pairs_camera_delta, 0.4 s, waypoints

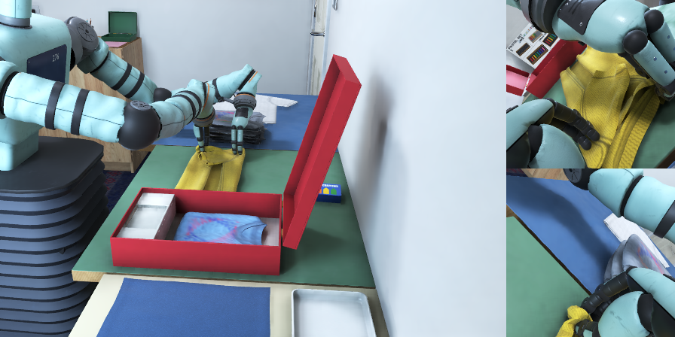R -141 -56 1319, -2 91 41, 7 -41 91, 0, tips 12 35 103, 19 46 105, 4 46 105. L -43 -57 1321, -2 94 33, 7 -33 94, 33, tips 12 -16 105, 18 -62 105, 3 -62 106. Base. Camera 512, 2 -91 -41

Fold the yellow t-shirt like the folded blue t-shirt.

R: position x=+0 y=+2 z=+1 rotation rx=-0.1 ry=-0.1 rz=+0.1 thumb thumb_x=+4 thumb_y=+25 thumb_z=-13 index index_x=-3 index_y=-19 index_z=-10 middle middle_x=+0 middle_y=-9 middle_z=-4 | L: position x=+0 y=+4 z=+1 grip=+1 thumb thumb_x=+0 thumb_y=+0 thumb_z=+0 index index_x=+0 index_y=+0 index_z=+0 middle middle_x=+0 middle_y=+0 middle_z=-1 | base forward=+0 left=+0 turn_left=+0.0
